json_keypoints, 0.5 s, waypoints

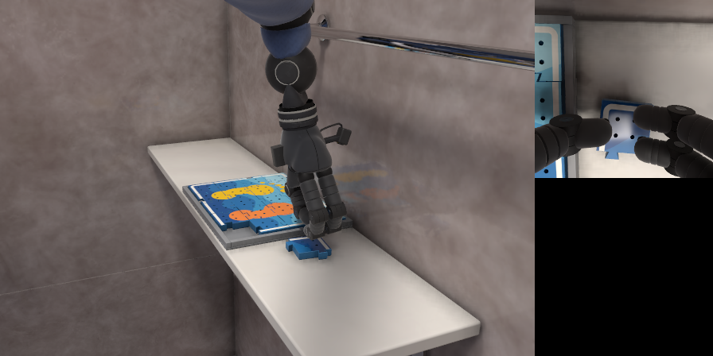R 769 -365 37, 15 -6 -99, -6 -100 6, 18, tips 0 -22 158, 15 17 159, -15 20 159. Base. Camera 393 -1073 403, 36 87 -33, 92 -38 0
{"arm": {"points": [751.3, -357.0, 155.8, 770.0, -345.9, 36.2, 767.7, -383.5, 38.3], "thumb": [0.0, -21.5, 157.7], "index": [15.2, 17.1, 159.3], "middle": [-15.2, 20.3, 159.3]}, "base": [0.0, 0.0, 0.000]}

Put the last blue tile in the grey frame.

{"arm": {"points": [751.2, -357.0, 155.7, 770.9, -329.0, 35.3, 766.5, -400.4, 39.3], "thumb": [0.0, -37.9, 162.0], "index": [15.2, 36.7, 163.6], "middle": [-15.2, 36.7, 163.7]}}
